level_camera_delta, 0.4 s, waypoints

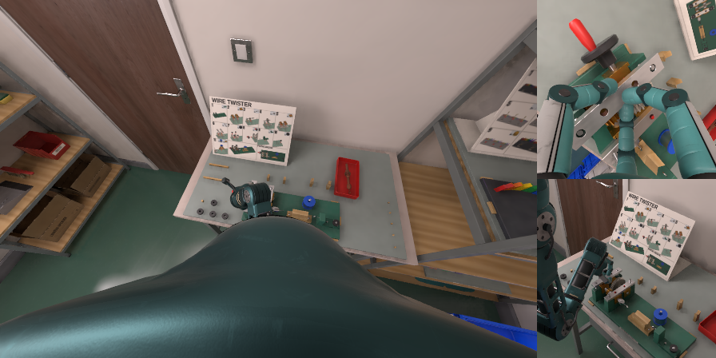R -75 694 327, 10 85 52, 94 -26 24, 12, tips 0 -21 152, 3 2 144, -17 10 152. Base. Camera 824, 0 87 50, 100 0 0

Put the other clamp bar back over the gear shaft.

R500508500500500500488t500512495i502501501m513491493 B500500500
